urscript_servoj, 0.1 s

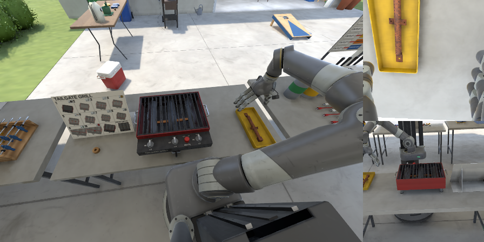R joints 104 46 80 98 -74 92 -125, 395 -418 225, 0 -1 -100, 13 99 -1, 152, tips 0 -93 176, 30 91 178, 0 91 178, -30 91 178. Torso joints 655. Base. Head -15 55. Camera 10 138 774, 55 -15 -82, -26 -97 0
servoj([1.8204, 0.8051, 1.3922, 1.7130, -1.2997, 1.6038, -2.1883])
rq_move(0)
set_thumb([0.000, -0.093, 0.176])
set_index([0.030, 0.091, 0.178])
set_middle([0.000, 0.091, 0.178])
set_ring([-0.030, 0.091, 0.178])
set_torso([0.655])
set_base([0.000, 0.000, 0.0000])
set_head([-0.2626, 0.9597])

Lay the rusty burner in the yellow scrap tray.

halt
